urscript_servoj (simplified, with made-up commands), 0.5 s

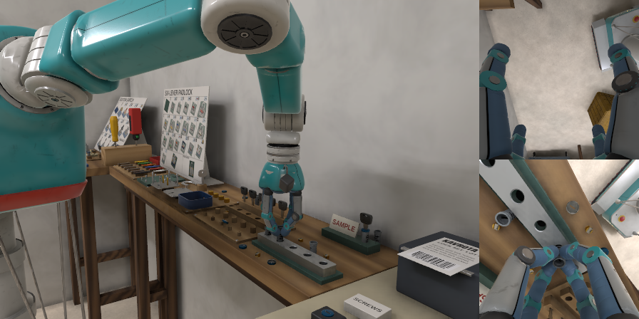R joints 66 101 -87 118 93 -62 -54, 337 -472 41, -1 1 -100, 11 99 1, 7, tips 0 -10 123, 10 0 123, 0 11 123, -11 0 123. L joints 70 126 -63 123 -64 86 -49, 269 502 238, 0 0 -100, 42 -91 0, 126, tips 0 73 123, 73 0 123, 0 -73 123, -73 0 123. Torso joints 405. Base. Camera -240 -864 294, 75 64 -18, 65 -76 0
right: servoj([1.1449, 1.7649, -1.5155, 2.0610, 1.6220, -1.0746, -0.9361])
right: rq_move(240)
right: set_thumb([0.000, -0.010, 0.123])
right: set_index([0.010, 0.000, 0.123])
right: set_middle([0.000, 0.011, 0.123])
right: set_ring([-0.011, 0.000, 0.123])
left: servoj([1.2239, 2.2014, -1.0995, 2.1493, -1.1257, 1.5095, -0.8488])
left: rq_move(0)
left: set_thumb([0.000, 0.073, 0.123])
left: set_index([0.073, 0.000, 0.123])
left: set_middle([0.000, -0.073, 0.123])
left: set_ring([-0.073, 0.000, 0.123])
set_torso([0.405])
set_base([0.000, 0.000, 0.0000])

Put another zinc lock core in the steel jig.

right: servoj([1.1363, 1.7568, -1.5196, 2.0582, 1.6119, -1.0633, -0.9310])
right: rq_move(255)
right: set_thumb([0.000, -0.003, 0.119])
right: set_index([0.000, 0.000, 0.117])
right: set_middle([0.000, -0.001, 0.117])
right: set_ring([-0.001, 0.000, 0.118])
left: set_index([0.072, 0.000, 0.123])
set_base([0.000, 0.000, -0.0003])
